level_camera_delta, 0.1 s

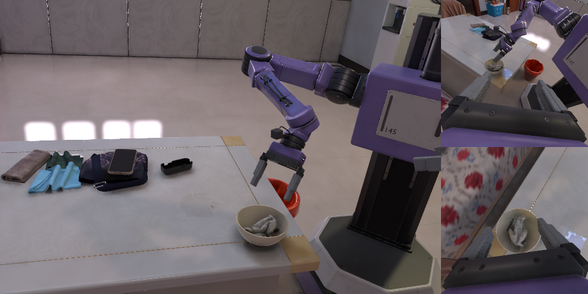R 190 574 914, -36 79 -49, -80 0 59, 94. L 490 365 754, -57 48 67, 76 2 64, 94. Camera 742, 4 45 89, 100 -9 0

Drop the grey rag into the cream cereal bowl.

R502486503500500500500 L500500500
